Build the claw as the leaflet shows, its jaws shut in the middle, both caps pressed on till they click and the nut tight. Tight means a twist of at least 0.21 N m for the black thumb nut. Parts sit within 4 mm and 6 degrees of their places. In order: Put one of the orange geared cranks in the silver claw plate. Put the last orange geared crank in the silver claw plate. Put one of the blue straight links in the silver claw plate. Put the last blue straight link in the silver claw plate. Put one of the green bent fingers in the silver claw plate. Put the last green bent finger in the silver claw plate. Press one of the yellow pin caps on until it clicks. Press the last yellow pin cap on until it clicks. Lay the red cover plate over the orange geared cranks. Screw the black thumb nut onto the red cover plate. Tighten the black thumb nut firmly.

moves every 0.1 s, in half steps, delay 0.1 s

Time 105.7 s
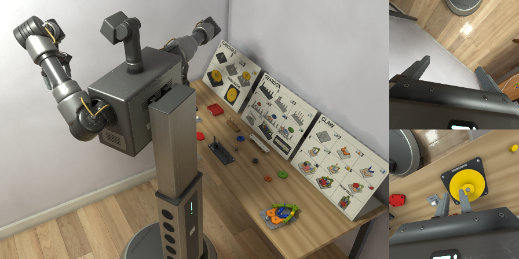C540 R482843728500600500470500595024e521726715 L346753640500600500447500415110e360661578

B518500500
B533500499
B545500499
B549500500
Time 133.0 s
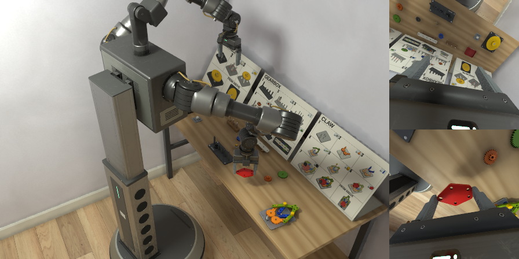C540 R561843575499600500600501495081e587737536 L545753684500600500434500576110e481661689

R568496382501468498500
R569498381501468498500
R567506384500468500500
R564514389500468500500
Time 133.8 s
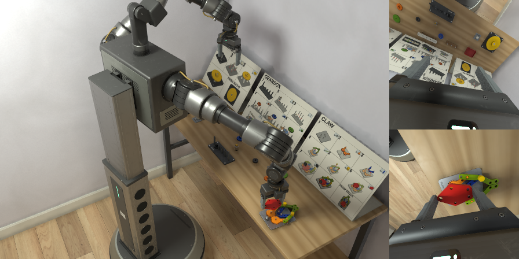C540 R586849532500600500594500535081e569728500 L545753684500600500434500576110e481661689

R508528484500496500500
R503518495
hold
hold
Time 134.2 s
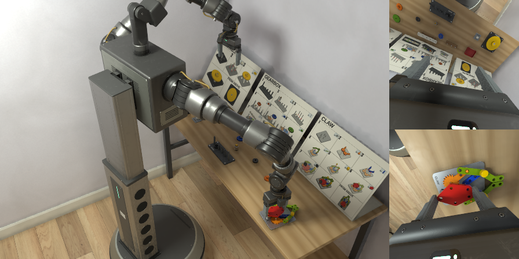C540 R588855529500600500592500538081e570731502 L545753684500600500434500576110e481661689

hold
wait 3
R498504499500498500500
R497508498500496500500
R497512498
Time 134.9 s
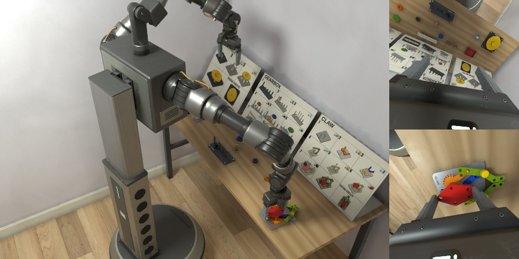C540 R588855528500600500592500539081e571731502 L545753684500600500434500576110e481661689

R498514499
hold
hold
hold
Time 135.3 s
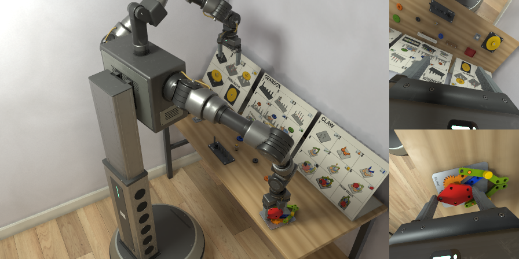C540 R587857528500600500592500540081e571732503 L545753684500600500434500576110e481661689

hold
R500500500
hold
R500502500
R500506500
R500512500
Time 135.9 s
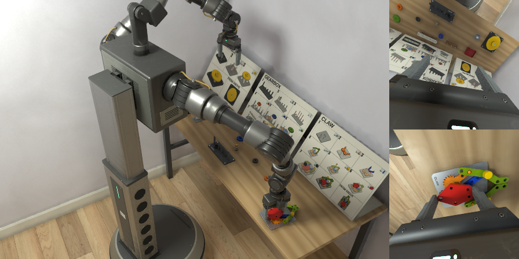C540 R587858528500600500592500540081e571733503 L545753684500600500434500576110e481661689

R500512500
R500508500
hold
hold
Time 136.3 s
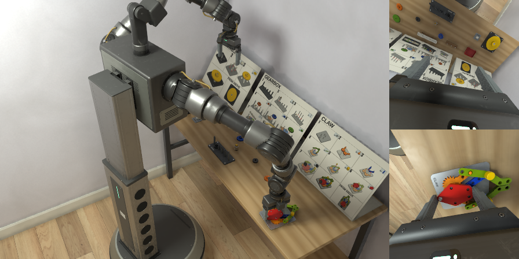C540 R587860528500600500592500540081e572734505 L545753684500600500434500576110e481661689

hold
R500500500500498500500
hold
R498504499
R498506499
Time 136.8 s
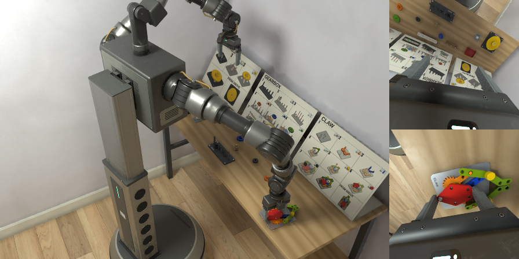C540 R587860528500600500592500540081e572734505 L545753684500600500434500576110e481661689

R498508499
R497508501499498502514
R497506501499498502509
hold
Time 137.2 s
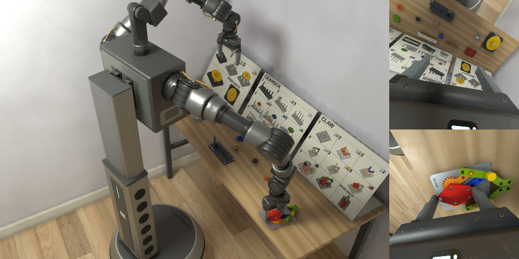C540 R587861528500600500592500540081e572735505 L545753684500600500434500576110e481661689

hold
R500500500500500500500
hold
hold
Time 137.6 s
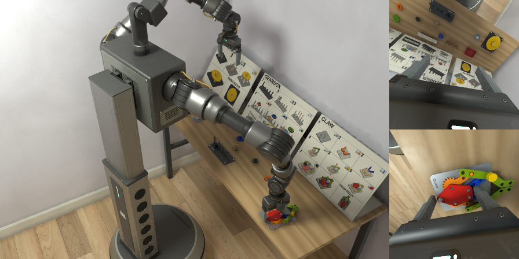C540 R587861528500600500591500540090e572735506 L545753684500600500434500576110e481661689

hold
hold
R500490500
R500478500500500500503
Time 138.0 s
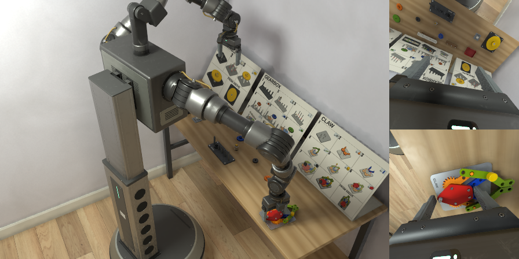C540 R587861528500600500591500540090e572735506 L545753684500600500434500576110e481661689

R500462504500500500503
R498448515500500500491
R495438537
R493438562500500500475
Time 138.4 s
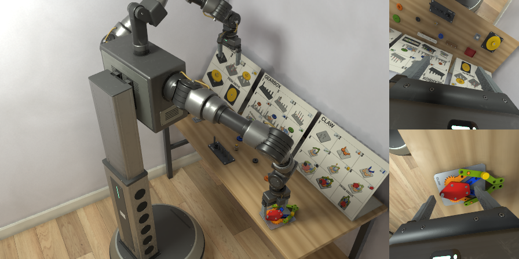C540 R587853530500600500591500540093e570731502 L545753684500600500434500576110e481661689

R490452593
R489468617500500500478
R489484633e554516582
R489492640499500502492e560520603
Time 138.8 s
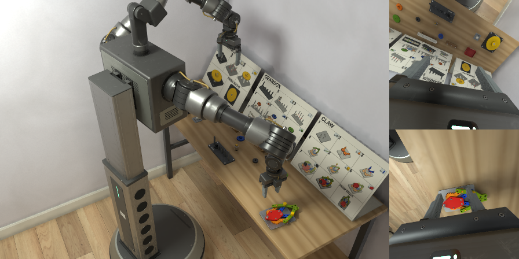C540 R585844550500600500591500540056e573730505 L545753684500600500434500576110e481661689

R486498641e559524616
R484502640e550526622
R485502642e541524629
R487500643e532522635
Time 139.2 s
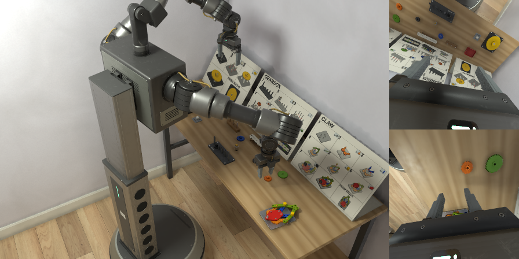C540 R582844578500600499591501540048e585734527 L545753684500600500434500576110e481661689

R486506641e522524633
R488514634501500498503e511526631
R489528621
R490540598
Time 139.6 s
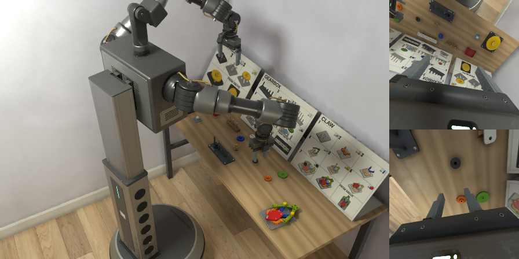C540 R580846606500600500591500540050e590739555 L545753684500600500434500576110e481661689

R493544567500500500496
R495540537
R498528515
R500518504
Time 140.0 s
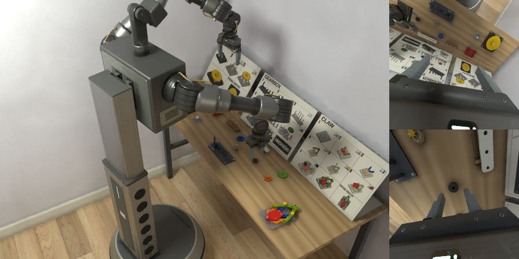C540 R579854619500600499592501540047e587746571 L545753684500600500434500576110e481661689

hold
hold
hold
hold
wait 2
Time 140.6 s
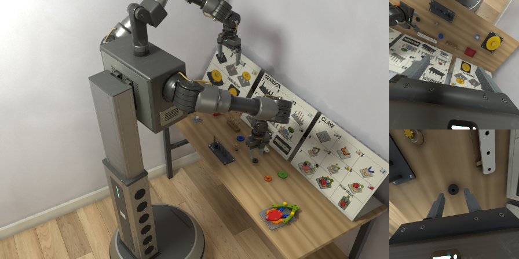C540 R579856619500600500592500540047e587748572 L545753684500600500434500576110e481661689

R501500498
hold
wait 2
R498508499 Le503494502
R498520496
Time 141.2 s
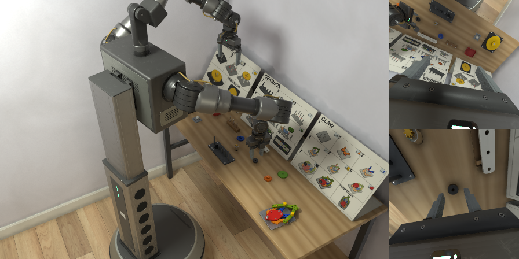C540 R579856619500600500592500540047e587748572 L545753684500600500434500576110e481661689

R496530495
R495536497
R498530499
R498524499
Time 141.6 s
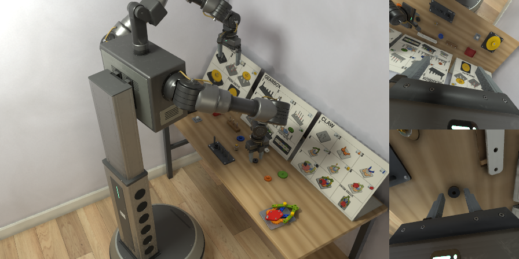C540 R578862618500600499592500540047e585750573 L545753684500600500434500576110e481660689

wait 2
R500500500
R500500500500500500460
R500500500500500500460
R500500500500500500460
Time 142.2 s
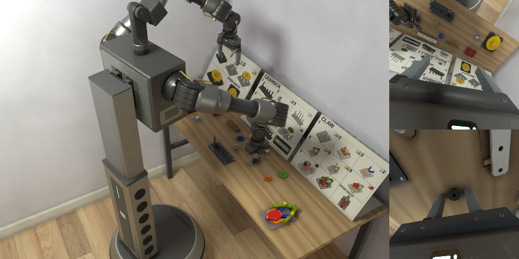C540 R578864618500600500592500540047e584753573 L545753684500600500434500576110e481660689

hold
hold
hold
R498498499500500500460
R498500499500500500470
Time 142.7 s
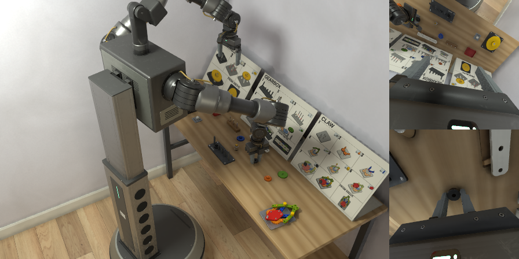C540 R578864618500600500592500540030e584753573 L545753684500600500434500576110e481660689

R500500500
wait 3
R500490500
R500480500
R500462500
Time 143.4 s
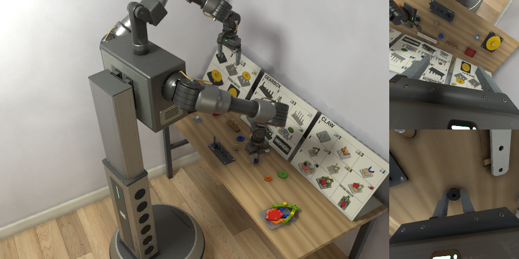C540 R578864618500600499592500540029e585752573 L545753684500600500434500576110e481660689

R499448497
R501438484
R501434465500498500500
R500442436
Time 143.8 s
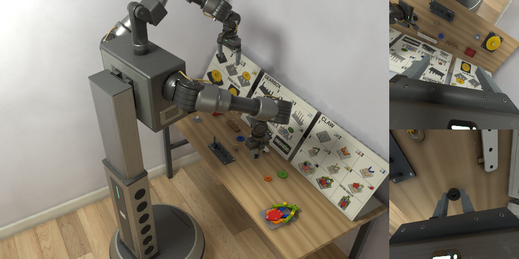C540 R578856617500600500592500540029e587746569 L545753684500600500434500576110e481660689

R501454413
R501470391499498502500
R502482378499496502500
R502494371
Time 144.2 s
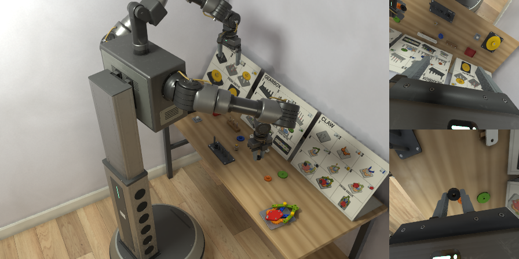C540 R579844600500600500591500541029e589739552 L545753684500600500434500576110e481660689

R503500366500498500500e474476377
R500502370500498500500
R500500370500496500500
R501500368
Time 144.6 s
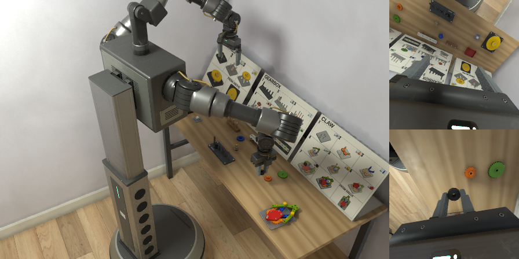C540 R579843574500600500590500543029e584734527 L545753684500600500434500576110e481661689

R503500366500498500500
R503504369500498500500
R503512373500496500500
R503522388
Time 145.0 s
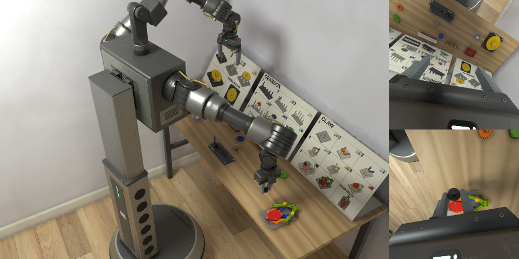C540 R580844547500600500589500545029e573729505 L545753684500600500434500576110e481661689

R501532401
R502536430500498500500
R500534455
R500526481
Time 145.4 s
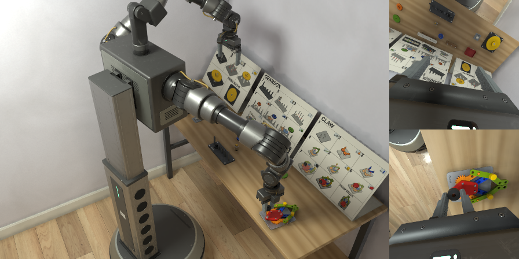C540 R580850527500600500588500547029e566727497 L545753684500600500434500576110e481661689

R499516494
hold
hold
hold
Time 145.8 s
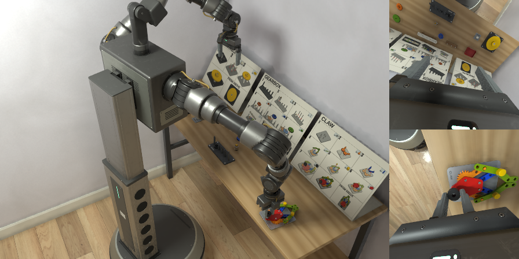C540 R580854524500600500588500547029e567729498 L545753684500600500434500576110e481660689

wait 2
R501502503
R501506503
R499512502
R500514500
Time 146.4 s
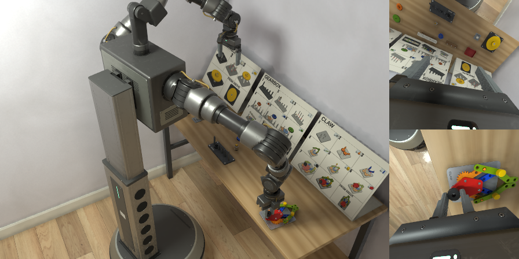C540 R580854525500600500588500547029e567729498 L545753684500600500434500576110e481660689

R500510500
hold
hold
hold
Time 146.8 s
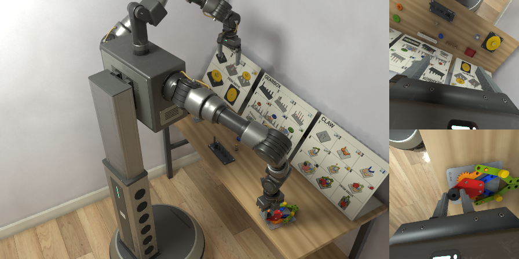C540 R580856525500600500588500547029e568730499 L545753684500600500434500576110e481661689

hold
hold
R500500500
R500504500500502500500
R500506500500508500500
